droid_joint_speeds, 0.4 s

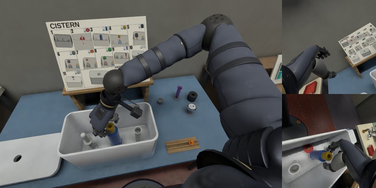R joints 100 31 -110 121 93 -47 -25, 382 -25 200, 20 -16 -97, -31 93 -22, 43, tips 15 18 124, 24 75 126, 7 75 125, -10 41 65, -22 40 58. L joints 47 109 -28 126 119 -27 3, 458 311 502, 47 -36 -81, -77 28 -57, 65, tips 15 -7 124, 21 -87 125, 4 -86 125, -12 -87 122, -27 -88 110. Torso joints 701. Base. Head -26 49. Camera 120 -34 669, 59 -28 -76, -44 -90 0

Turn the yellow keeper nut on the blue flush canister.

[-0.09, -0.07, 0.11, 0.26, -1.08, -0.49, 2.46, 0.56, 0.000, 0.000, 0.000, 0.000, 0.000, 0.000, 0.000, 0.000, 0.000, 0.000, 0.000, 0.000, 0.000, 0.000, 0.002, 0.01, 0.00, -0.01, 0.00, 0.01, -0.01, -0.01, 0.32, 0.000, 0.000, 0.000, 0.000, 0.000, 0.000, 0.000, 0.000, 0.000, 0.000, 0.000, 0.000, 0.000, 0.000, 0.000, -0.001, 0.000, 0.000, 0.000, 0.00, 0.00]
